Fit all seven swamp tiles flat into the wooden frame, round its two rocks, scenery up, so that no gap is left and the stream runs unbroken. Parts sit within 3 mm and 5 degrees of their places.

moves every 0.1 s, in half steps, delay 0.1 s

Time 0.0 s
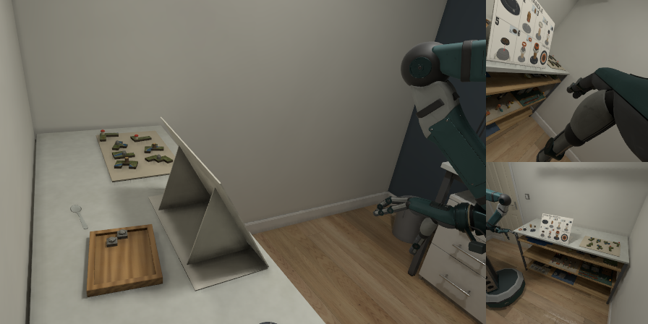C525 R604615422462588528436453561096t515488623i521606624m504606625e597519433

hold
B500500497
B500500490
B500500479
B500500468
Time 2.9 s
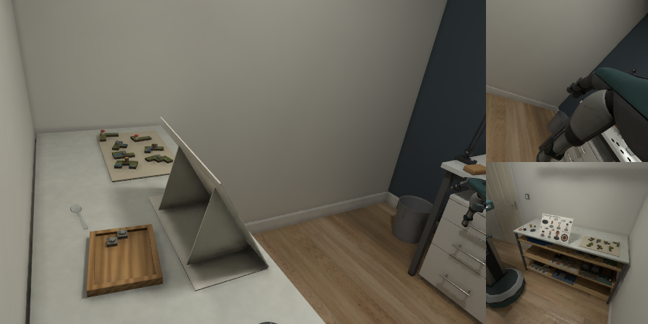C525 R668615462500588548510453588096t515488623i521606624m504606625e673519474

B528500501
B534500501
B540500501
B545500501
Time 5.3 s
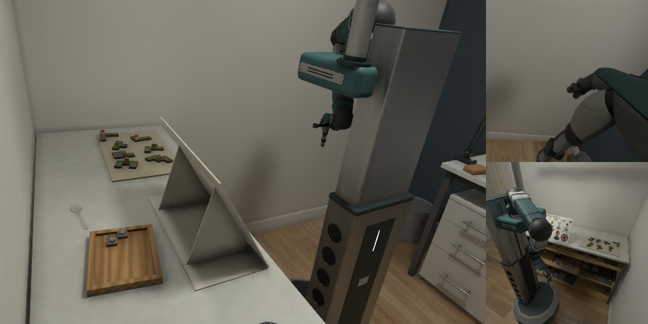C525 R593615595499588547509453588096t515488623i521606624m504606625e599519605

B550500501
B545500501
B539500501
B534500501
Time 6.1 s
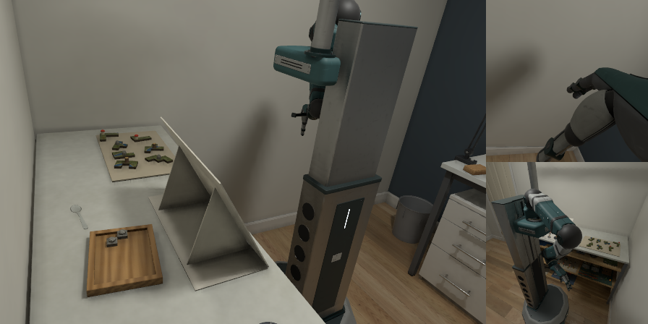C525 R577615622499588547508453588096t515488623i521606624m504606625e583519633

hold
hold
hold
B505500500
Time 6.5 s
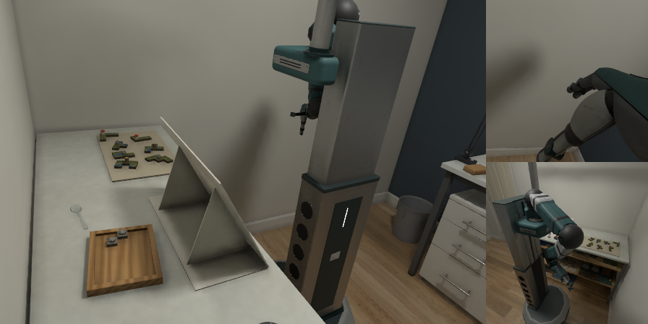C525 R577615623499588547508453588096t515488623i521606624m504606625e582519635

B515500500
B523500500
B520500500
B510500501
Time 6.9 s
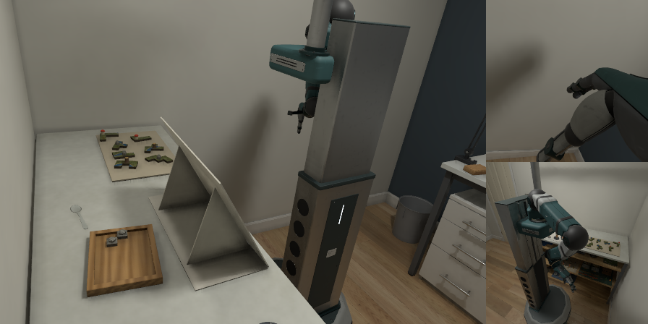C525 R574615628499588547508453588096t515488623i521606624m504606625e579519639

R503498495 B503500505
B501500512
B503500520
B505500527
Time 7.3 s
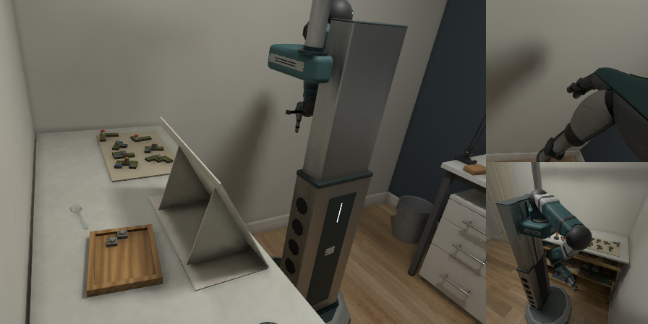C525 R572615629498588548506453588096t515488623i521606624m504606625e577519642

B506500533
R500500498500500500500 B507500541
B508500547
R498500500 B510500554
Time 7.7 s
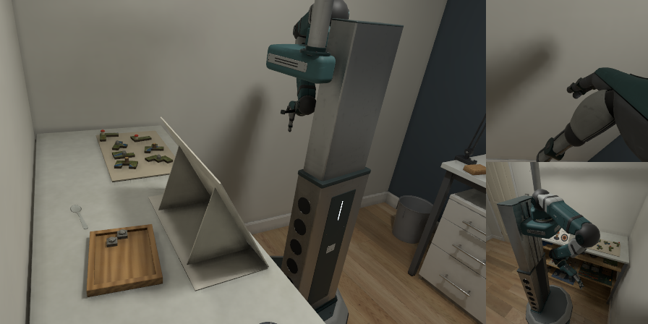C525 R563615630494588547499453588096t515488623i521606624m504606625e567519643

B510501559
B511501565
B512501570
B513501574
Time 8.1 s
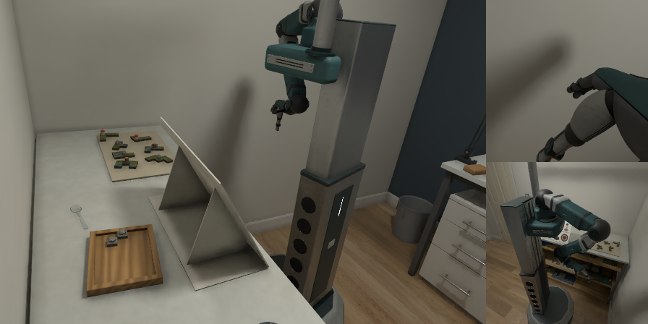C525 R545615629485588545482453586096t515488623i521606624m504606625e548519642

R498500500 B514501578
B515501581
B515501584
R500500498500500500500 B515501586
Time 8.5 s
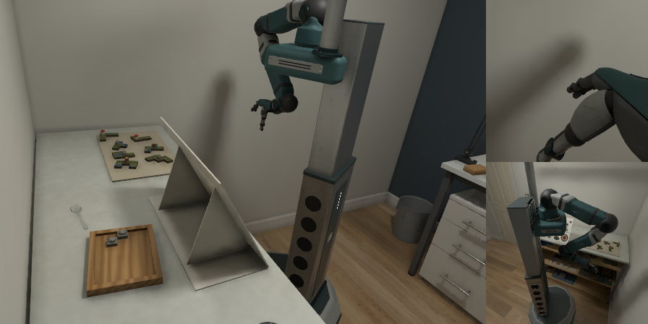C525 R523615623475588540463453580096t515488623i521606624m504606625e525519637

B516501589
B516501590
R498500500 B516501591
B516502591
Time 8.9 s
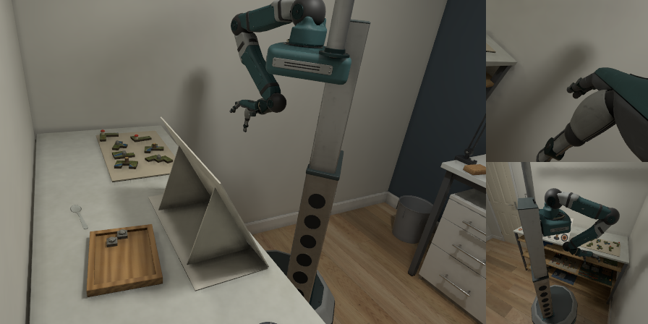C525 R502615611466588533445453569096t515488623i521606624m504606625e500519625

B516502590
B515501588
B515501585
B515501584
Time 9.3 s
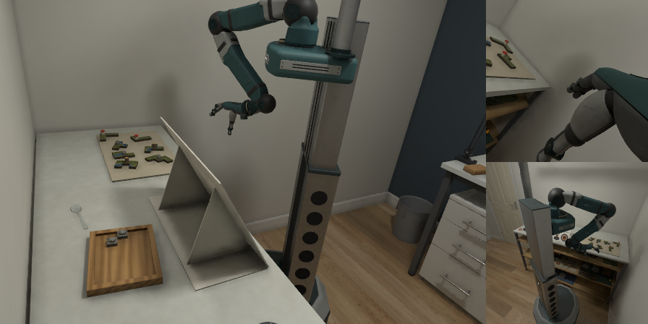C525 R484615594459588523429453553096t515488623i521606624m504606625e478519607

B515501581
B514501578
B513501573
B512501568
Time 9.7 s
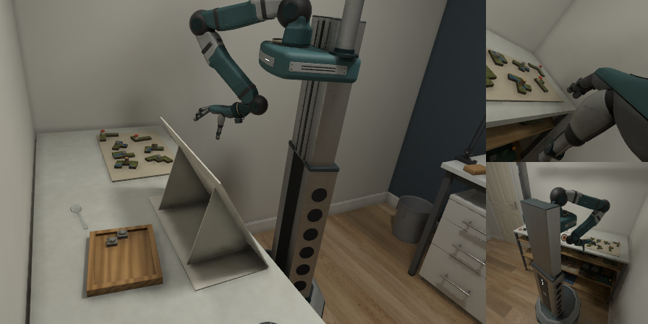C525 R472615576455588513419453535096t515488623i521606624m504606625e463519587

B511501562
R500500500 B510501556
B509501551
B508501544
